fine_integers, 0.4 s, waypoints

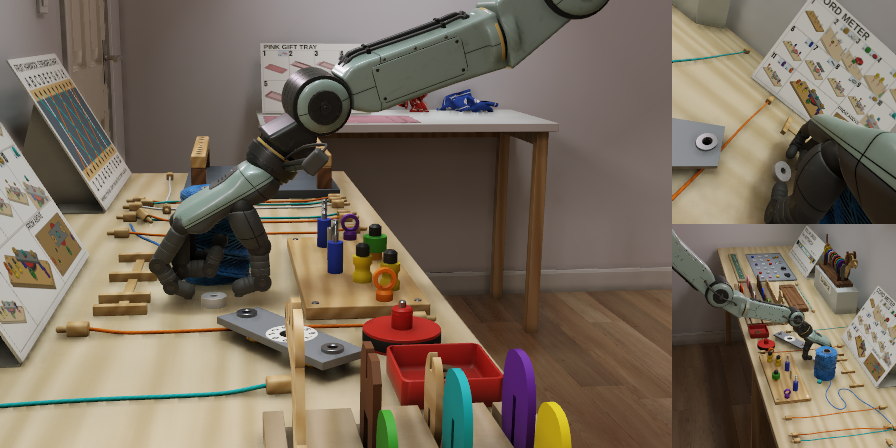R 734 229 8, 0 0 -100, 98 21 0, 25, tips 22 26 128, 22 87 130, 8 53 89, -13 48 80. Camera 514 1228 318, 7 -97 -21, -100 -8 1
73373,22896,766,19777,24394,-5,2520,2247,2559,12843,2226,8710,13036,797,5268,8937,-1345,4840,7979

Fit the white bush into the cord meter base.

73458,23062,67,19779,24391,3,2551,2253,2567,12836,2223,8714,13031,799,5238,8884,-1344,4840,7989
